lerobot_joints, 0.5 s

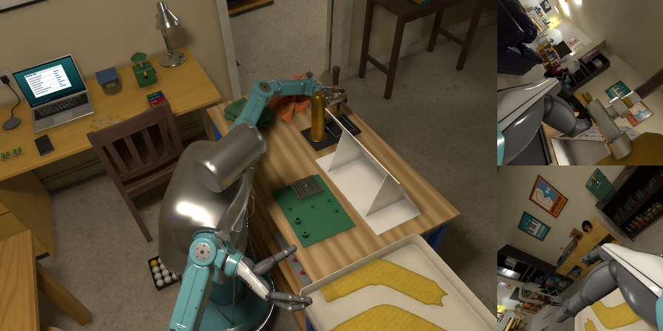R joints 70 92 19 144 -103 95 -19, 408 -357 409, 93 37 0, 35 -89 -29, 96, tips 15 -12 123, 21 106 124, 4 106 125. L joints -26 92 14 54 -149 -84 -17, 484 562 162, 19 -97 17, -98 -19 1, 7, tips 16 -30 124, 16 -59 125, 6 -44 72. Torso joints 140. Base. Camera 461 -762 1223, -20 65 -73, 98 18 -11
{"right_j1.pos": 70.4, "right_j2.pos": 92.2, "right_j3.pos": 19.0, "right_j4.pos": 143.7, "right_j5.pos": -102.9, "right_j6.pos": 95.4, "right_j7.pos": -18.9, "right_grip.pos": 100, "right_thumb_x.pos": 15.0, "right_thumb_y.pos": -11.9, "right_thumb_z.pos": 123.1, "right_index_x.pos": 21.2, "right_index_y.pos": 105.6, "right_index_z.pos": 124.3, "right_middle_x.pos": 4.0, "right_middle_y.pos": 106.2, "right_middle_z.pos": 125.3, "left_j1.pos": -25.8, "left_j2.pos": 92.4, "left_j3.pos": 13.6, "left_j4.pos": 53.6, "left_j5.pos": -149.4, "left_j6.pos": -84.3, "left_j7.pos": -16.9, "left_grip.pos": 7, "left_thumb_x.pos": 16.0, "left_thumb_y.pos": -29.9, "left_thumb_z.pos": 123.8, "left_index_x.pos": 16.4, "left_index_y.pos": -59.5, "left_index_z.pos": 124.7, "left_middle_x.pos": 6.1, "left_middle_y.pos": -44.1, "left_middle_z.pos": 72.4, "t1.pos": 140.3, "forward.pos": 0.0, "left.pos": 0.0, "turn_left.pos": 0.0}

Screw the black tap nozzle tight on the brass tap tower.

{"right_j1.pos": 79.2, "right_j2.pos": 91.9, "right_j3.pos": 9.5, "right_j4.pos": 144.1, "right_j5.pos": -103.4, "right_j6.pos": 95.3, "right_j7.pos": -18.8, "right_grip.pos": 100, "right_thumb_x.pos": 15.0, "right_thumb_y.pos": -11.9, "right_thumb_z.pos": 123.1, "right_index_x.pos": 21.2, "right_index_y.pos": 105.6, "right_index_z.pos": 124.3, "right_middle_x.pos": 4.0, "right_middle_y.pos": 106.2, "right_middle_z.pos": 125.3, "left_j1.pos": -51.8, "left_j2.pos": 72.5, "left_j3.pos": 58.2, "left_j4.pos": 79.7, "left_j5.pos": -165.0, "left_j6.pos": -52.7, "left_j7.pos": -16.0, "left_grip.pos": 0, "left_thumb_x.pos": 16.2, "left_thumb_y.pos": -50.0, "left_thumb_z.pos": 116.8, "left_index_x.pos": 18.8, "left_index_y.pos": -42.6, "left_index_z.pos": 118.1, "left_middle_x.pos": 6.1, "left_middle_y.pos": -44.3, "left_middle_z.pos": 66.9, "t1.pos": 143.1, "forward.pos": 0.1, "left.pos": -0.1, "turn_left.pos": 0.0}
